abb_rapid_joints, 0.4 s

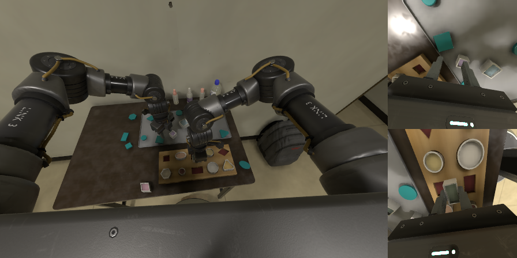R joints 84 2 -113 110 -70 -14 100, 376 -36 69, 1 0 -100, -99 -13 -1, 28. L joints 88 13 -116 89 -64 -1 38, 517 121 71, -1 0 -100, 79 -62 -1, 46. Torso joints 754. Base. Camera 121 -4 688, 56 -3 -83, -5 -100 0
T_ROB_R: MoveAbsJ [83.7,1.8,-112.8,110.1,-70.3,-14.2,99.5], vmax, fine, tool0;
T_ROB_R: g_MoveTo 28.2;
T_ROB_L: MoveAbsJ [87.8,12.7,-115.9,89.0,-63.9,-1.4,38.3], vmax, fine, tool0;
T_ROB_L: g_MoveTo 45.9;
Set_torso [754.2];
Set_base [0.0,0.0,0.0];

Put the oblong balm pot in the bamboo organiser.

T_ROB_R: MoveAbsJ [82.6,-2.1,-116.7,115.7,-68.7,-17.8,111.9], vmax, fine, tool0;
T_ROB_R: g_MoveTo 20.0;
T_ROB_L: MoveAbsJ [85.9,6.6,-117.0,79.9,-62.5,0.6,33.0], vmax, fine, tool0;
